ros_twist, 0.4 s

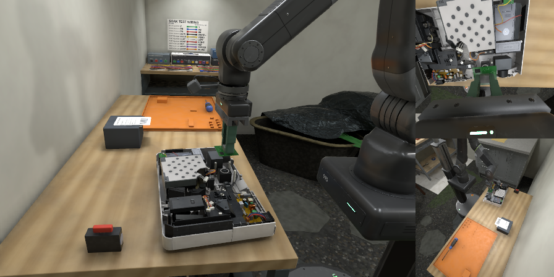R 474 -23 115, 0 0 -100, 16 -99 0, 20. Camera 566 523 379, -7 -91 -41, -100 6 5

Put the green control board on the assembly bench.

twist: {linear: {x: 0.062, y: -0.113, z: 0.043}, angular: {x: 0.00, y: 0.00, z: -0.04}}
gripper: {position: 0.000}
